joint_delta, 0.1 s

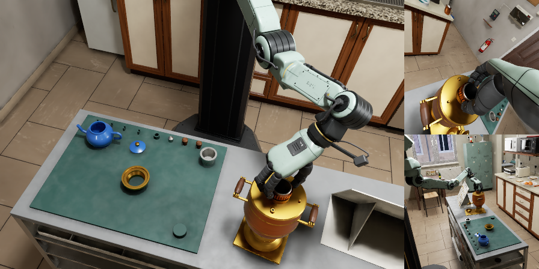R joints -39 63 48 -39 -107 79, 726 359 288, 0 0 -100, 60 -80 1, 55, tips 20 19 149, 31 93 150, 9 93 150, -13 52 67. Torso joints 691. Base. Camera 1274 299 1093, -61 -18 -77, -33 94 4

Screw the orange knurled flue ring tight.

R501499503502500496501t500500500i500501500m500501500r500500500 B500500500
